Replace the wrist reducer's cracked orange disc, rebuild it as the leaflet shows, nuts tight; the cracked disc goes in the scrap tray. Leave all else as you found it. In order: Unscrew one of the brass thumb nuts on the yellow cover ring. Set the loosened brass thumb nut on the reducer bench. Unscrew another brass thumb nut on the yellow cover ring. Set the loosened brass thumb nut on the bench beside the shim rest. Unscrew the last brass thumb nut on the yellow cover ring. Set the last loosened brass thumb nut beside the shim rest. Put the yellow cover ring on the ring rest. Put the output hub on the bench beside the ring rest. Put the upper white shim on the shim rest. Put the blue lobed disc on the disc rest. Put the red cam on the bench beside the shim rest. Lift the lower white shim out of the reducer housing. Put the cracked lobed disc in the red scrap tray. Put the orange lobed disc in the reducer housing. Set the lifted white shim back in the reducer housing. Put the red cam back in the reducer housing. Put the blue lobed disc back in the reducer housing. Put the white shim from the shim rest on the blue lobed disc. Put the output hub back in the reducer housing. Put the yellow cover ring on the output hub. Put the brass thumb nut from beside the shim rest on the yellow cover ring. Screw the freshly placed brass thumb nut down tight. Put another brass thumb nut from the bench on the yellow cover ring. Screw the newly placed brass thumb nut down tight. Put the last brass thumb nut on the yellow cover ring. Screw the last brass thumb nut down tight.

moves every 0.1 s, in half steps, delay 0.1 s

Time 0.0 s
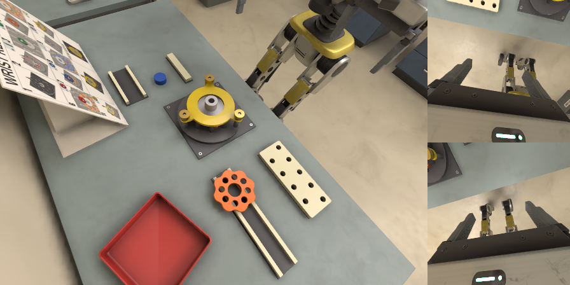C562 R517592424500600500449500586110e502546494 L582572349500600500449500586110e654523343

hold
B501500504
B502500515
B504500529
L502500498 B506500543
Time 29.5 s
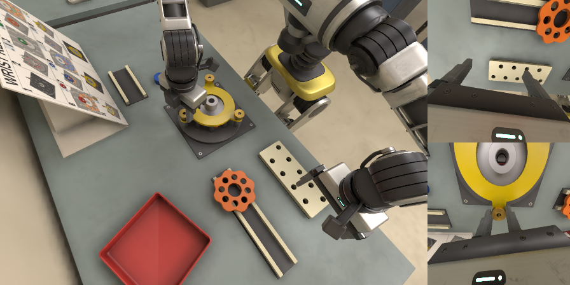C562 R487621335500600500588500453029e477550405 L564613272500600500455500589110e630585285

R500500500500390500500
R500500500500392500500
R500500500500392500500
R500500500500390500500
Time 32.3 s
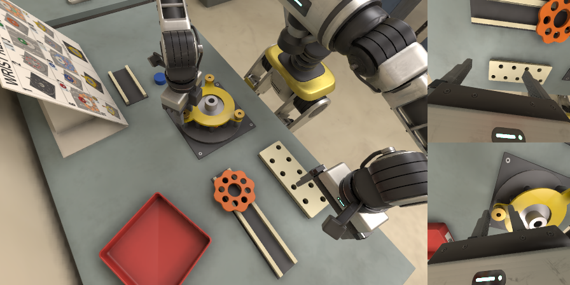C562 R487620335500600500562499578040e476555405 L564613272500600500455500589110e630585285

R500500500500608500500
R500500500500608500500e505482497
R500500500500610500500
R500498500500608502500
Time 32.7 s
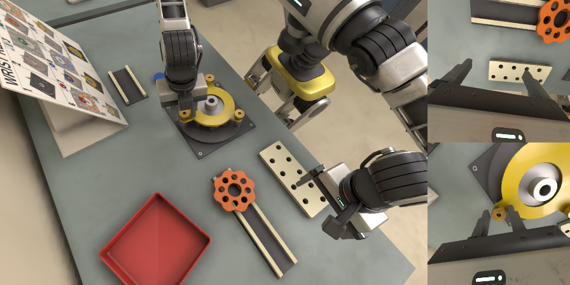C562 R487620335501600500600499506040e477552405 L564613272500600500455500589110e630585285

R500500500500608502500
R500500500500610500500
R500500500500610500500
R500500498500608500500
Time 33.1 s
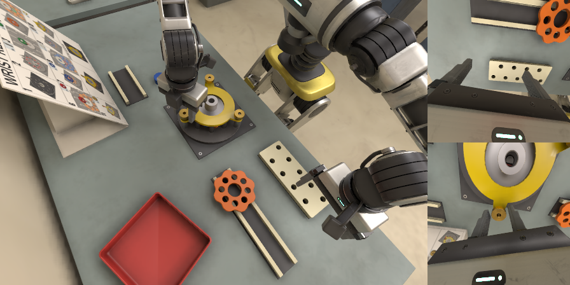C562 R486620335500600500572500430040e478549404 L564613272500600500455500589110e630585285

R500500500500608500500
R500500500500608500500
R500500500500608500500
R500500500500610500500
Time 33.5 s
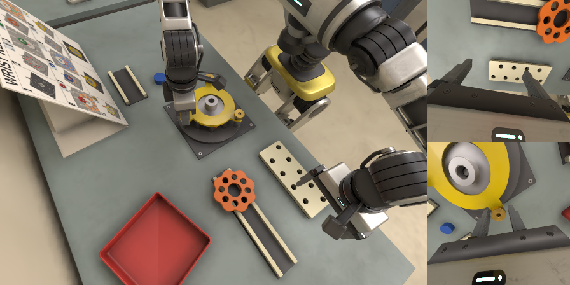C562 R487621335500600500497500400040e479546404 L564613272500600500455500589110e630585285

R500500500500610500500
R500500500500606500500
R500498500500596500500e512478494
R500500500500580500500
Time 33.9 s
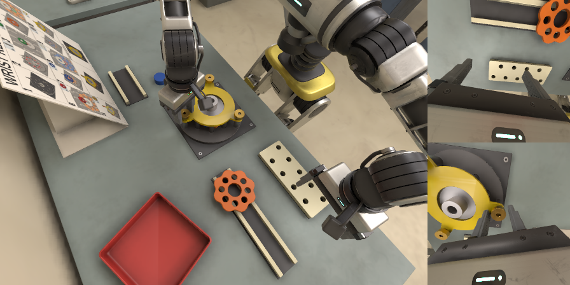C562 R487620335500600500426500432040e481542403 L564613272500600500455500589110e630585285

R500500500500546500500
hold
R500500500500502500500
hold
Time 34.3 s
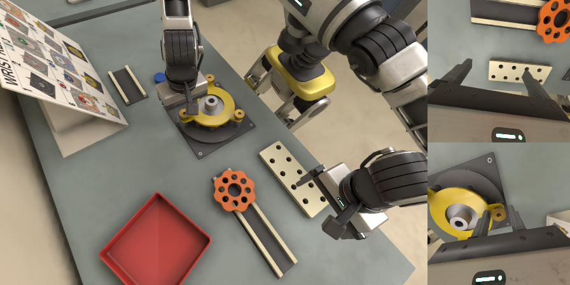C562 R487621335500600500414500449040e482541402 L564613272500600500455500589110e630585285

hold
R500500500500466500460
R500500500500430500500
R500500500500408500500
R500500500500396500500
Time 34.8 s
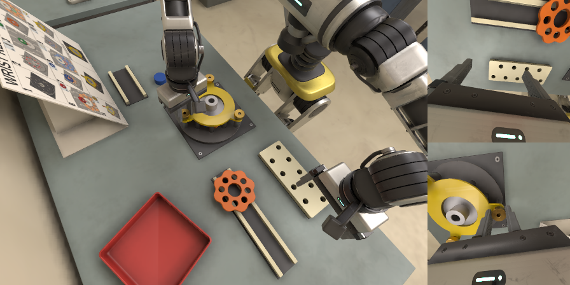C562 R487620334500600500437500423028e481543403 L564613272500600500455500589110e630585285

R500500500500392500500
R498500500500392500500
R498500500500392500500
R498500500500392500500
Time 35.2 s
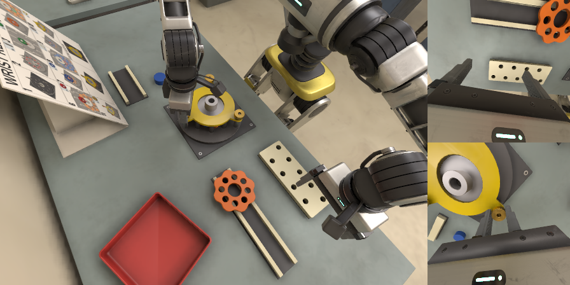C562 R487620335500600500514500401028e479547404 L564613272500600500455500589110e630585285

R498500500500390500500
R498500500500390500500
R498500498500392500500
R500500498500392500500
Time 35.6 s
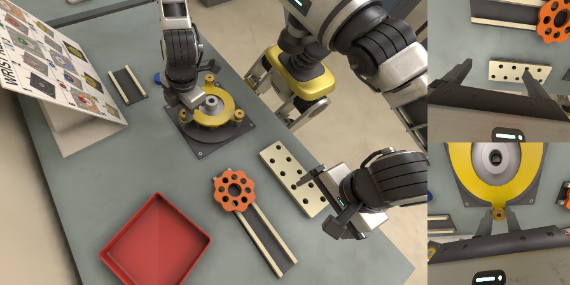C562 R487620335500600500583500444028e477551405 L564613272500600500455500589110e630585285

R500500498500390500500
R500500498500390500500e498508502
R500500498500392500500
R500500498500392500500
